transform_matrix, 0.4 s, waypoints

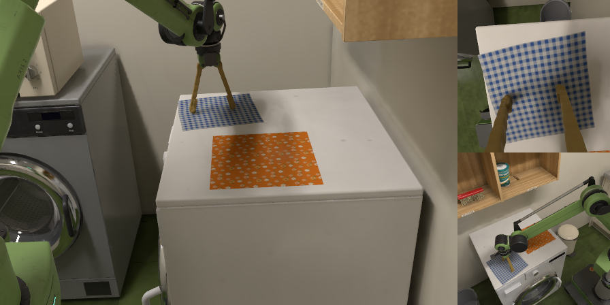R 425 732 863, 0 0 -100, 99 14 0, 96. Camera 501 -600 1414, -2 89 -46, 100 0 -5
matrix: -0.141 0.990 0.001 0.425 0.990 0.141 0.002 0.732 0.002 0.001 -1.000 0.863; gripper: 0.096

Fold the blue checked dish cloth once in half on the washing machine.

matrix: 0.000 1.000 0.000 0.396 1.000 0.000 0.002 0.736 0.002 0.000 -1.000 0.861
